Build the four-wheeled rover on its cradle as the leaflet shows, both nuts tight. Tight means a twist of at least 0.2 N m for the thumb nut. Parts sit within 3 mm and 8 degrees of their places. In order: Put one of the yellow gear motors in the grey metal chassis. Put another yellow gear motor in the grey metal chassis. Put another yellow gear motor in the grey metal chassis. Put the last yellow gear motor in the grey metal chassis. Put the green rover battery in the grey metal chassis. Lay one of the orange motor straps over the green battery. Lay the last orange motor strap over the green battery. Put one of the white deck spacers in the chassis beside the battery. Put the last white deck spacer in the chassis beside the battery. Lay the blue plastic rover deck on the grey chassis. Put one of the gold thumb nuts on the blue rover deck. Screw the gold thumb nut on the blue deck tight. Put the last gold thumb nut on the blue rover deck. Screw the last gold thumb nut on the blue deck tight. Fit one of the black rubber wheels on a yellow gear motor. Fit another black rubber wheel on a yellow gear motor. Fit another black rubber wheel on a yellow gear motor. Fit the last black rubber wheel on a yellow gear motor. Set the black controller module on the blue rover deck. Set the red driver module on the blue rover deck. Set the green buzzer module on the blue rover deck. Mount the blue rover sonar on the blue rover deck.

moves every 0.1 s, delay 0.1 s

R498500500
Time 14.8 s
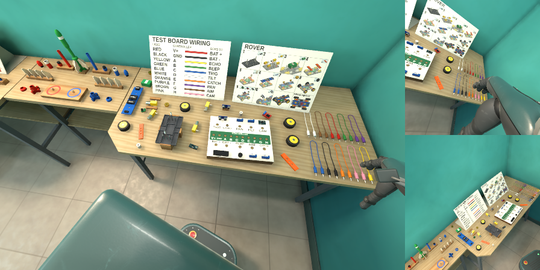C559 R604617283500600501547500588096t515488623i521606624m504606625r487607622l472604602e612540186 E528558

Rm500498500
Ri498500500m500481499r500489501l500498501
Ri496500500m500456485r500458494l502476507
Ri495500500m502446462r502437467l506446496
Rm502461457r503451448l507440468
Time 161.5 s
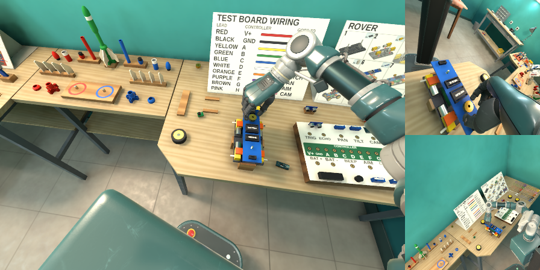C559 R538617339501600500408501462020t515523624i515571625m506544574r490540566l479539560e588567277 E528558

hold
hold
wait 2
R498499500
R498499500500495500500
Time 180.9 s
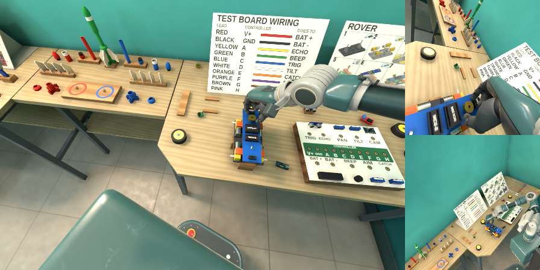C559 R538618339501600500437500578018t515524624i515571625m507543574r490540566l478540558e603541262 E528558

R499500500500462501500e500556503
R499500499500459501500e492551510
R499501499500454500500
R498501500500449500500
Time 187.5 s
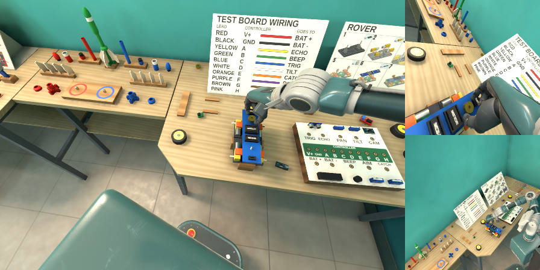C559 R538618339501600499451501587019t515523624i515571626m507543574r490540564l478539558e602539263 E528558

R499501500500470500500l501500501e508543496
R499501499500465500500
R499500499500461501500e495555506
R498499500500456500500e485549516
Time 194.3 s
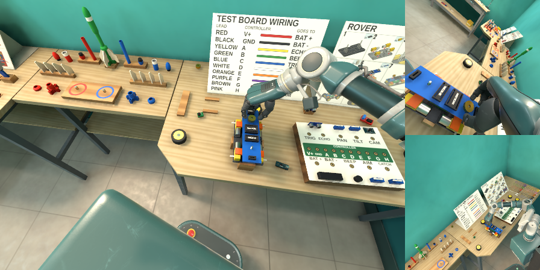C559 R538618339500600500400500505019t515523624i515571626m506543574r490540566l478539559e599564267 E528558

R498501500500453500500e464500535
R498503500500474499500
R500504499500492498500
R500503499
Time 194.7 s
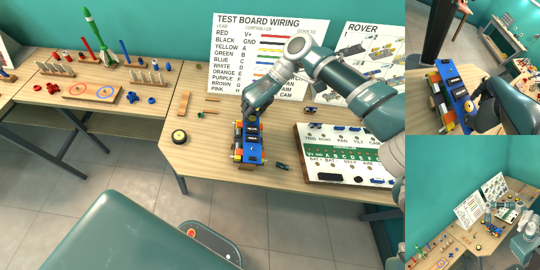C559 R538619339500600500411500454019t515523624i515571626m506543574r490540566l478539559e587565279 E528558

hold
hold
hold
Rt500504500i500494500
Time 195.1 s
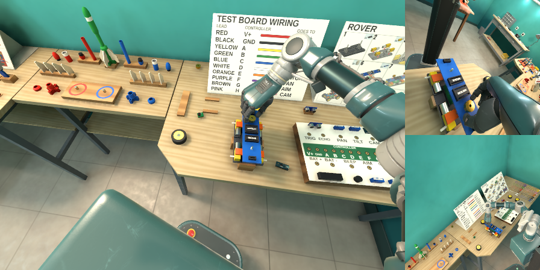C559 R538620339500600500412500453019t515523624i515571626m506543574r490540566l478539559e587566279 E528558

R499499499500500500500t500510500
Rt500506500i500494499
Rt500504500i500498499
Rt501503499i501493499
R499500499500504500500t501511497i502486497m500500497r500501498l501500498
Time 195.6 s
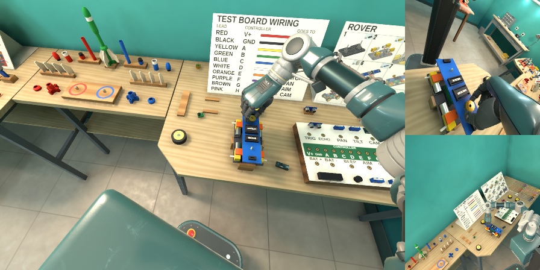C559 R538620339500600500412500453011t515529625i515567626m506543574r490540566l478539559e587566279 E528558

R499500499500522500500t502518494i503479493r500500497
R499500499500542499500t502519494i503479493m500500497r500500497l501500497e530499472
R500499499501552500500t502520493i503479493m500500497r500500497
R499499499501553500500m500500497r500500497l501500498
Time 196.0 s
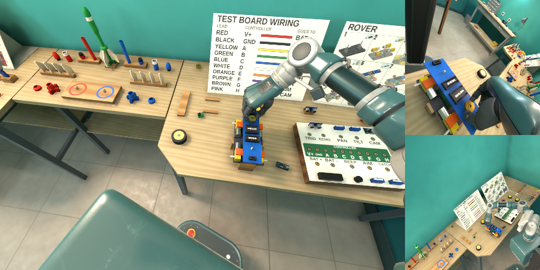C559 R538620339501600500401501483009t515530624i515564625m506543571r490540563l479539557e593566273 E528558

R498499499501548500500m500500497r500500497l500500498e524484472
R498499499500543500500t503519494m500500497r500500497l500500498e517475480
R498499499500539500500
R498499499501537500500m500500497r500501497l500501498
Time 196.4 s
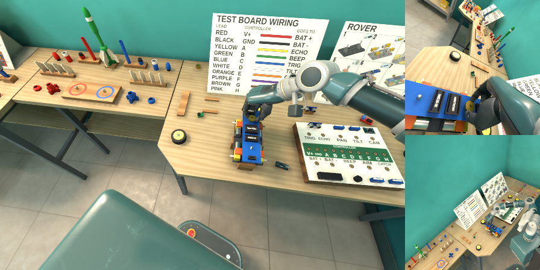C559 R538620339501600499414501551009t514530624i515564626m507544567r490540560l479540554e604559262 E528558

R497499499501536500500
R497499499500535500500
R497499499500538499500m500501498r500501499l500501499
R498499500500541499500
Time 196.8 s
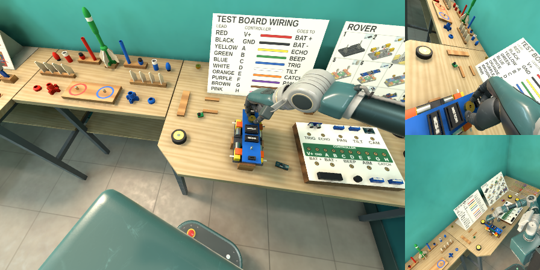C559 R538620339500600499452501588009t514530624i515564626m507544564r490541557l478541552e605552260 E528558

R497499500501545499500
R497499500501549499500t504520493r500502499l500501499e482537521
R497499500501553499500
R498499500500555499500e469519533
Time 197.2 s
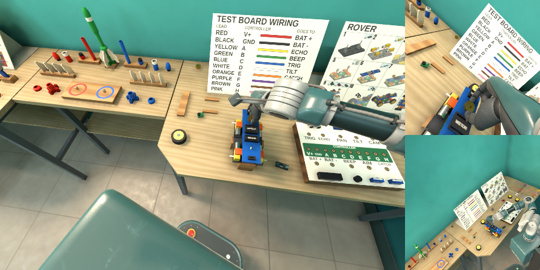C559 R538620339500600500515500599009t513530624i515564626m507545563r490542556l478542551e601560266 E528558

R497499501500555498500
R497499500500554498500e461501535
R498499500499554499500e460483534
R498499500499555499500e459469532
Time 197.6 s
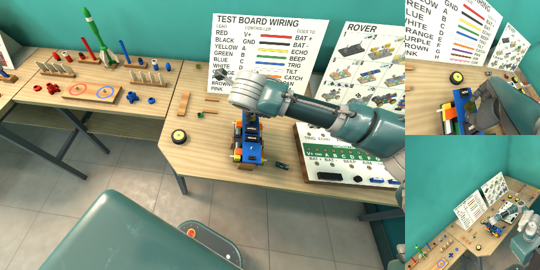C559 R538620339499600500581500558009t514530624i515564626m507545563r490543556l478542551e587565279 E528558

R498499500500543498500e467473523
R498498499500521499500
Rt505519494
R499499499499501500500
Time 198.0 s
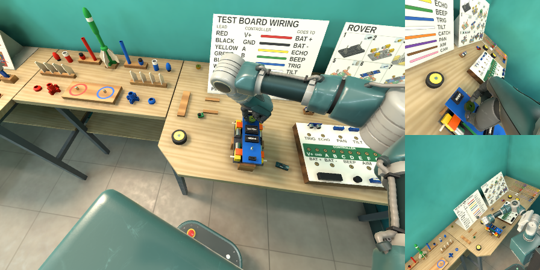C559 R538621339500600501600500504009t514531624i515565626m507545563r490543556l478542551e576557288 E528558

R498499500
hold
hold
Rt502510497i502489497e498494502
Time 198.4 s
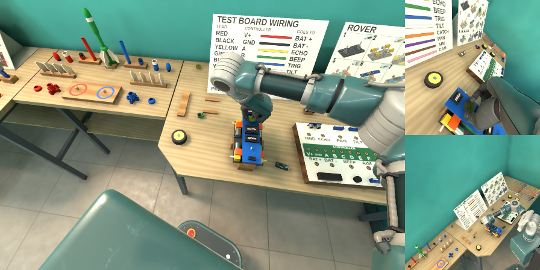C559 R538621339500600500600500503009t515530624i515565626m507545563r490543556l478542551e575557288 E528558

R499499500500497500500t501500500i500499500e498486501
R499496500500478500500t500499500i500501500e508479495
R499494500500458500500t500499500i500501500e523477485
R499495499500448500500t500498500i500501500e534488477
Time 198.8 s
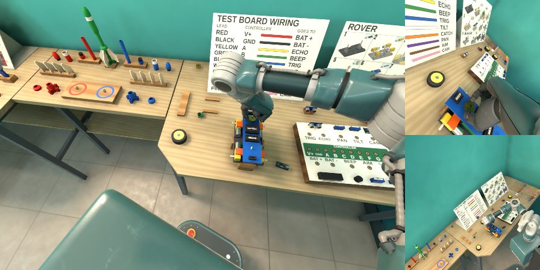C559 R538619339500600500599500516012t515529624i515567626m507545563r490543556l478542551e576550287 E528558

R499497499500446501500t500497500i500502500e536493473
R499500499500446501500t500495500i500504499m500500503r500498504l501498503
R500500499500446501500m500498507r500499504l500499503e534493467
R500499499500446501500m500499509r500498507l500499503
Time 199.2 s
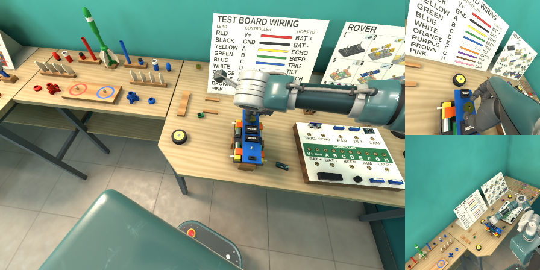C559 R538618340500600500559500581016t515526624i515569626m507545564r490542557l478542551e590546277 E528558

R500499499500448501500l501497504e527494468
R500500499500454501500m500500502r499500503l501498504
R499500500500460501500i500499500m499500502r500500502
R499500500500464501500r500500502l500500502
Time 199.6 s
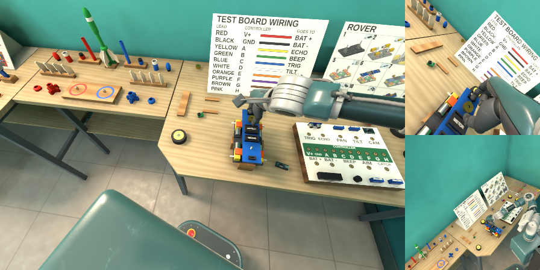C559 R538618339501600499487501599019t515524624i515571625m507543572r490541563l479539557e601543265 E528558

R500499500500467501500
R501499500500470501500m500501501r500500501l500500502
R500500501500471501500
R499500501500470500500e504538500
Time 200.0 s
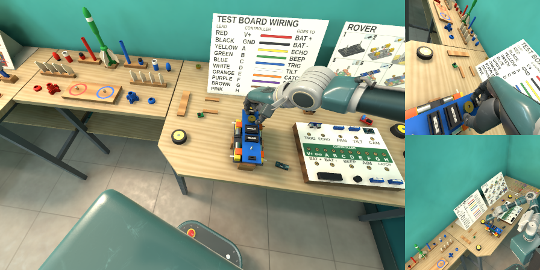C559 R538618339501600499441501581018t515524624i515571625m506543573r490541565l479539559e603542262 E528558

R498500500500465500500
R499500499500461501500e495553506
R499500500500456501500
R500502499500451500500
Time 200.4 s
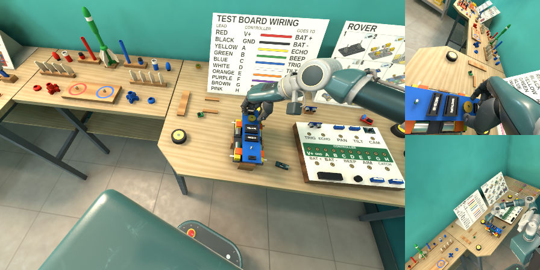C559 R538618340501600500410501543019t515524624i515571625m506544574r490541566l478539560e603558263 E528558

R498500500500446500500
R498500500500445500500
R498501500500459500500e469497529
R499504499500481499500
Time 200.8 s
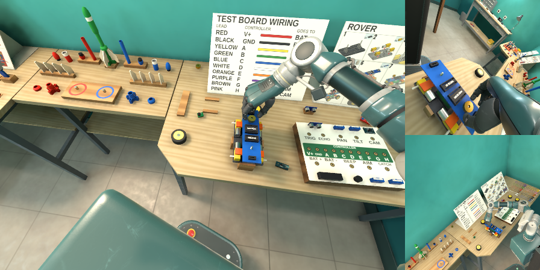C559 R538618339500600500405500469019t515524624i515571625m506544574r490541566l478539560e591566276 E528558

R500504499
R500503499
R499501500
hold
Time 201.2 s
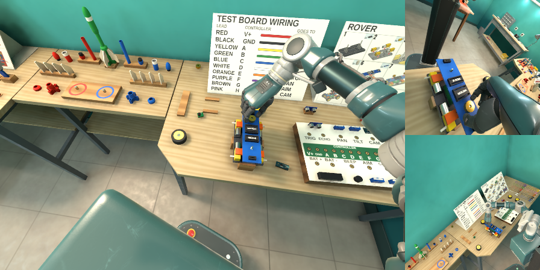C559 R538620339500600500411500454019t515524624i515571625m506544574r490541566l478539560e587565279 E528558

Ri500501500
Rt500505500i500495500
Rt500510500i501489500
R498499500t500504499i500495499l500500499
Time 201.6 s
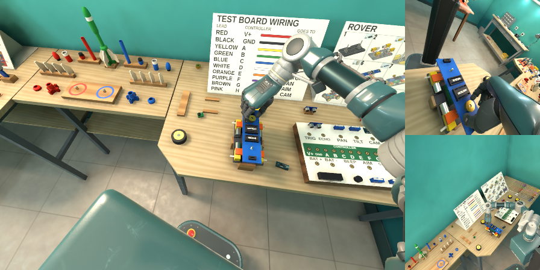C559 R538620339500600500411500454017t515525624i515570625m506544574r490541566l478539560e587565279 E528558

Rt501510497i502490497m500500497r500500498l501501498
R499499500t501516495i502484494r500500497l501501497
Rt501517495i502483495m500500497r500500497
R499499499500514500500t501517495i502483495m500500497r500500497l500500498
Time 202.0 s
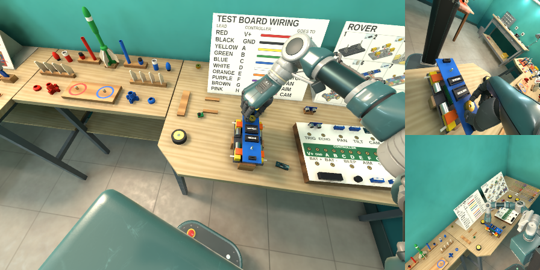C559 R538620339500600500411500454010t515530623i516565625m506544572r490541564l479540558e587565279 E528558

R499499499500537499500i503482495m500500497r500500497l500500498
R499499499500551499500m500500497r500500497l500500498e535500464
R499499499501555500500m500500497r500500497l501501498
R498499499501551501500e527486469
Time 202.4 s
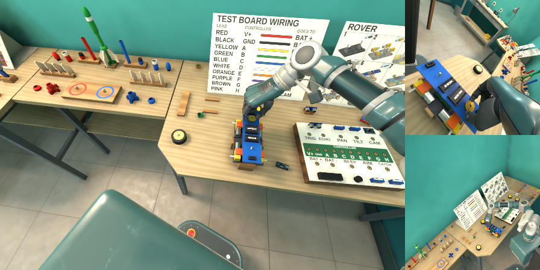C559 R538620339501600500400501497009t514530624i516565625m506544568r490541560l479540555e596566271 E528558

R498499499501545500500t503517495m500500497r500501497l500501498e519477478
R498499499500540500500
R498499499500537500500t504518494i501483494m500501497l500500498e507475492
R498499499500535500500r499501499l500501499e502471497
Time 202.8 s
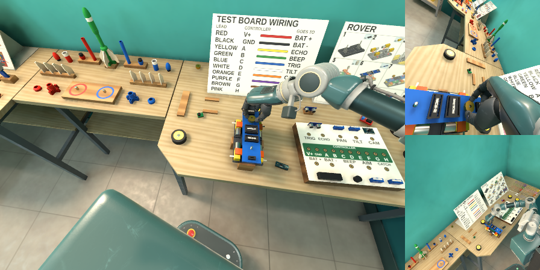C559 R538620339501600499420501561009t514530624i517564625m506544564r490541557l479541552e604558261 E528558

R498499499501533500500
R498499499500534500500
R498499499500538499500
R497499500500541499500
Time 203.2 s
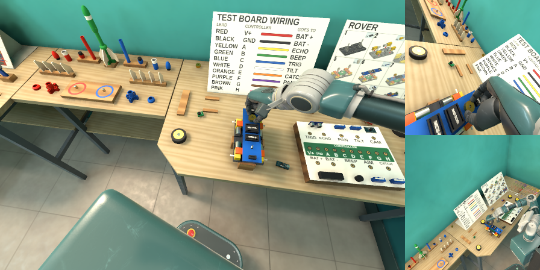C559 R538619339500600500459500591010t515530624i515565625m506545563r490542556l478542551e604548261 E528558

R497499501500545499500
R498499501500551499500
R498499500500555499500e471507535
R498499500500556499500
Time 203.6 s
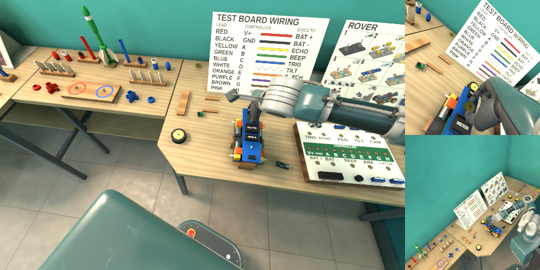C559 R538619339500600499524501597010t514530624i515565625m506545563r490542556l478542551e599552269 E528558

R498499500500542499500t506518494r500501499
R498499499500521499500
hold
R498499499499501499500
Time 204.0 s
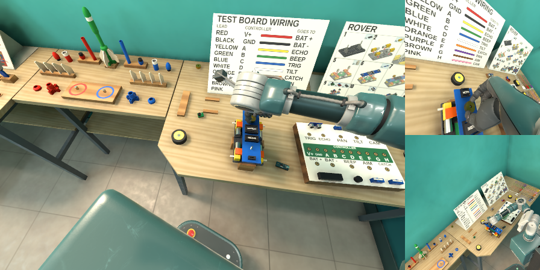C559 R538620339500600501573500568010t513530624i515565625m506545563r490543556l478542551e589556278 E528558

Rt505517495i503484495
R498499500500498500500t502508498i501492498
R499499500500496500500t499500500i499500500
R499500500500496500500t500499500i500501500
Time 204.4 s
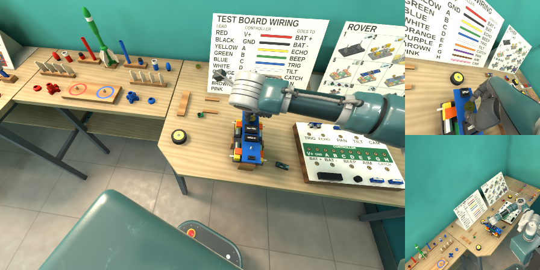C559 R537620339500600500573500569010t514530624i515565625m506545563r490543556l478542551e589556279 E528558

Rt500498500i500501500
R499497499500487500500t501498500i500502500
R499494499499469500500t501497500i500503500e521489481
R500494498499455500500e527486472
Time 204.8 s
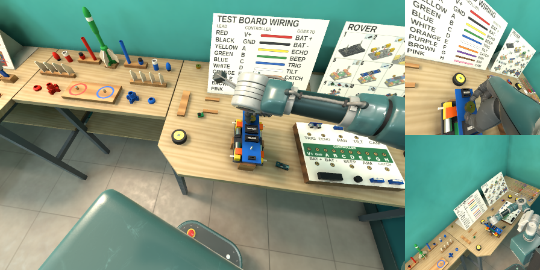C559 R538619340500600500565500576014t514527624i515567626m506545563r490543556l478542551e591556277 E528558

R500496498500448500500t500497500m500499505r500498504l501498503e530490466
R500499499500449501500m500499506r500499504l500499502e526494468
R500500499500454501500t501499500m500500506r500498507l500498505
R499500500500458501500m500500502
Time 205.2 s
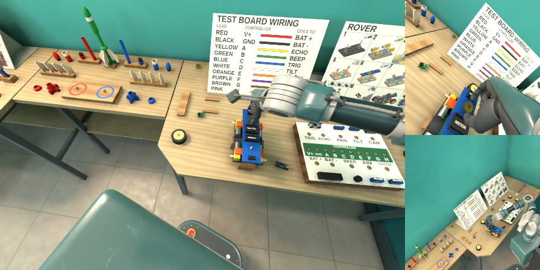C559 R538619339501600499501501600018t514524624i515570626m506544567r490541559l478541553e602552265 E528558

R499501500500461501500m500500502r500500504l500500502e504486492
R500499501500465501500m500500502r500500502l501500502
R500498501500467501500m500500502r500500502
R499499500500466501500m500500502l500500502e503527501
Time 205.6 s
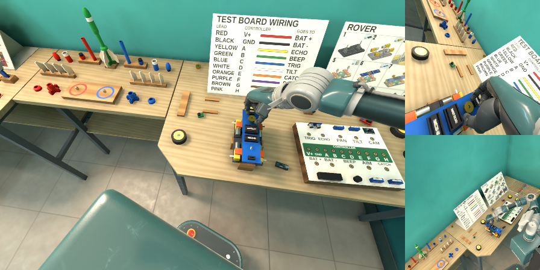C559 R538618339501600499446501584018t515524624i515570626m506544570r490541564l478540557e604547261 E528558

R499500500501464501500m500500502r500500501l500500502e499546502
R499500500500462501500m500500502e493549507
R499500500500456500500m500500502e483541517
R498501499500450500500m500500502
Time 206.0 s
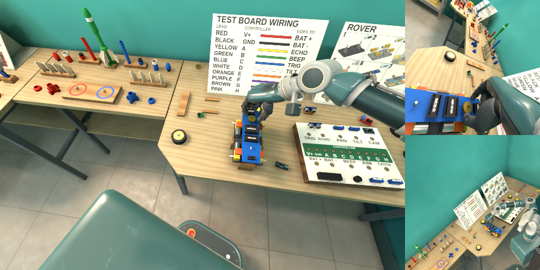C559 R538618340500600500411500546018t515524624i515570626m506544572r490540566l478539560e603562262 E528558

R498500500500446500500
R498500500500447500500
R498503500500463500500
R499507500500484499500e486498513
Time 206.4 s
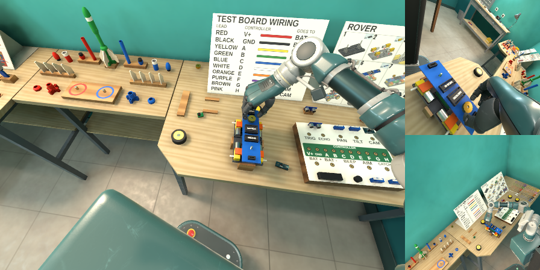C559 R538618339499600500404499473018t515524624i515570626m506543574r490540566l478539560e591569275 E528558

R500507499
hold
hold
hold
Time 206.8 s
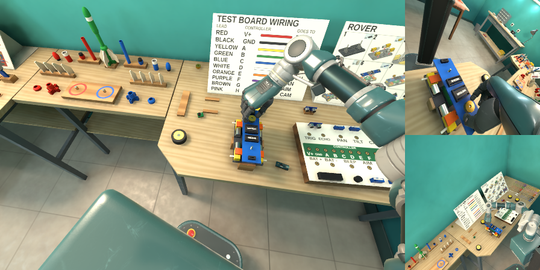C559 R538620339500600500409500459018t515524624i515570626m506543574r490540566l478539560e588568278 E528558

hold
Ri500498500
Rt500506501i500494500
R500500500t500509501
Rt500504500i500494500
